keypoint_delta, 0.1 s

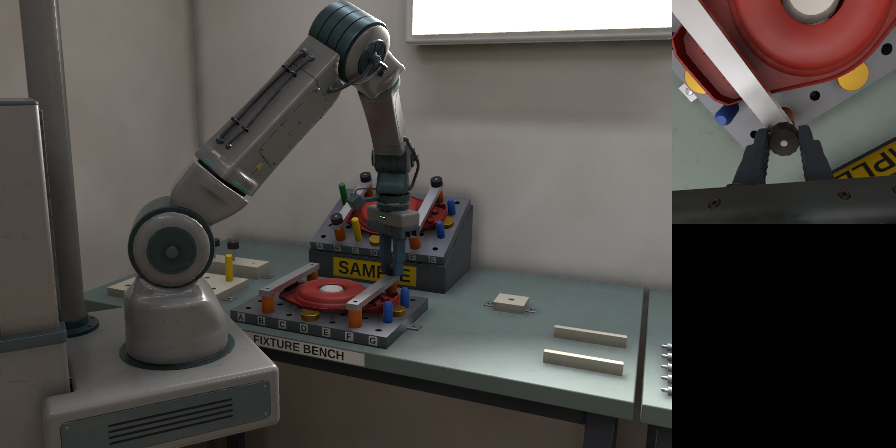R 111 372 1282, 1 100 1, -57 -1 82, 27. Base. Camera 455, 0 22 98, 100 0 0

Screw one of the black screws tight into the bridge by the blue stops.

R500500500472500519522500481 B500500500
